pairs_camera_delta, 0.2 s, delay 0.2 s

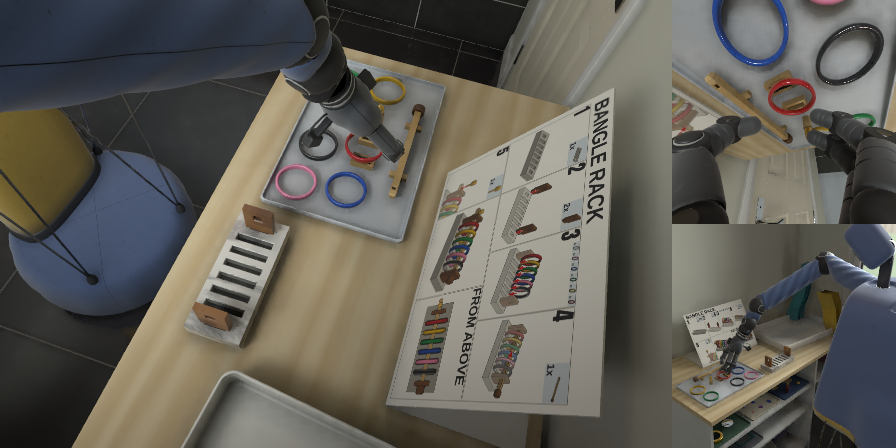R 62 -157 799, 34 14 93, -63 -71 33, 59, tips 0 -40 166, 15 42 171, -15 42 171. Base. Camera 678, 6 -50 -86

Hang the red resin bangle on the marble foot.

position x=-6 y=-2 z=+9 rotation rx=+13.4 ry=+10.8 rz=-1.0 grip=+16 thumb thumb_x=+0 thumb_y=-8 thumb_z=+9 index index_x=+0 index_y=+6 index_z=+6 middle middle_x=+0 middle_y=+6 middle_z=+6 | base forward=+0 left=+0 turn_left=+0.0
